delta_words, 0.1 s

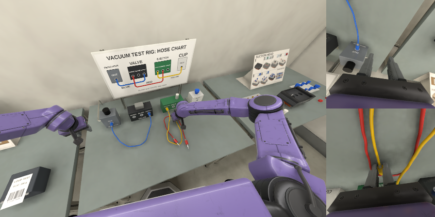R 92 679 453, -12 95 29, -93 0 -37, 17. L -412 518 275, -16 95 27, -87 0 -50, 40. Base. Head -10 50. Camera 697, 0 77 64, 100 0 0

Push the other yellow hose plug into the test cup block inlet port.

R right 12 up 31 away 4 close 16 B500500500 E500500
